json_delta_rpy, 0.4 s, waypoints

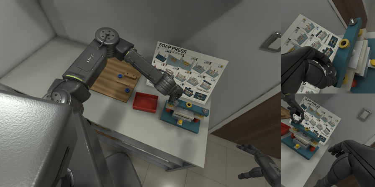R 542 -188 250, -10 26 -96, 72 68 12, 81, tips 13 -10 103, 18 89 104, 3 90 105, -11 90 102, -24 88 86. L 534 165 166, 0 0 -100, -100 -9 0, 21, tips 12 -22 104, 20 -56 106, 5 -56 105, -9 -36 47, -19 -35 42. Base. Camera 187 -57 753, 29 47 -83, 88 -47 4

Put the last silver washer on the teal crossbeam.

{"right": {"position": {"x": -0.1, "y": 0.1, "z": 0.0}, "thumb": {"thumb_x": -0.1, "thumb_y": 0.1, "thumb_z": 0.0}}, "left": {"position": {"x": -0.3, "y": 0.3, "z": -3.4}, "rotation": {"roll": 0.0, "pitch": -0.1, "yaw": 0.0}, "grip": 0.08, "thumb": {"thumb_x": 0.4, "thumb_y": -11.0, "thumb_z": -2.6}, "index": {"index_x": -0.9, "index_y": 5.2, "index_z": -1.2}, "middle": {"middle_x": -0.1, "middle_y": 5.6, "middle_z": -2.6}, "ring": {"ring_x": -0.2, "ring_y": -0.2, "ring_z": -0.3}, "little": {"little_x": 0.3, "little_y": 0.0, "little_z": 0.0}}, "base": {"forward": -0.1, "left": 0.1, "turn_left": 0.0}}
